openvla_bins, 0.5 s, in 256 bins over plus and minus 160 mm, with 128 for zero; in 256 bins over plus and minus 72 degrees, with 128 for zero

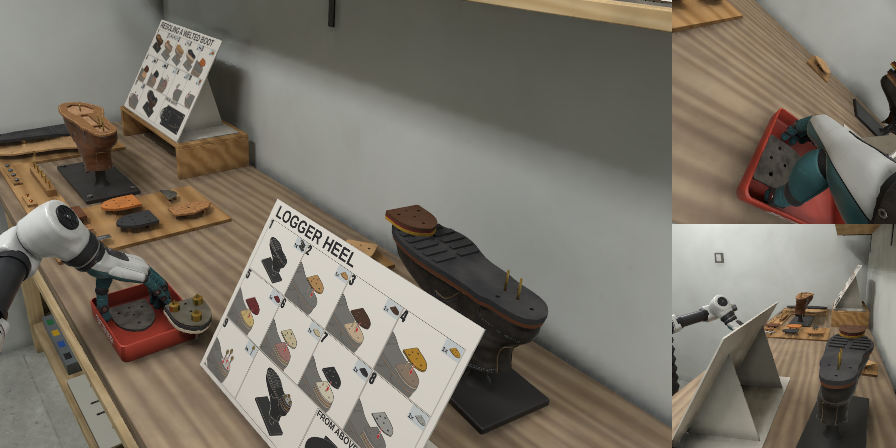R -374 151 1110, -2 90 44, 83 -23 51, 73, tips 13 3 125, 22 91 126, 4 92 126, -12 104 122, -28 103 103. Base. Camera 658, 4 -90 -44

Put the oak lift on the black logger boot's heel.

131 87 108 128 128 128 207 129 127 128 127 130 128 128 129 128 128 123 128 128 124 130 128 128 128
